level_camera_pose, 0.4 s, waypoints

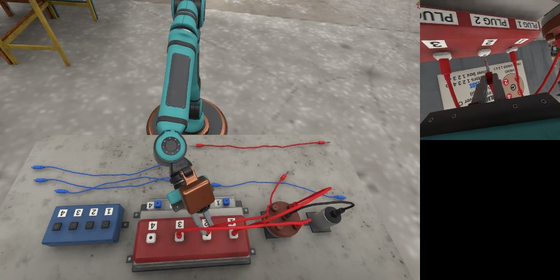R 33 540 117, 48 40 -78, 85 0 52, 13. Base. Camera 720, 6 81 59, 100 -8 0
R508635279548540422585500552013 B500500500

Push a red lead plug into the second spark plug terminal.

R508638279548539422585499552000
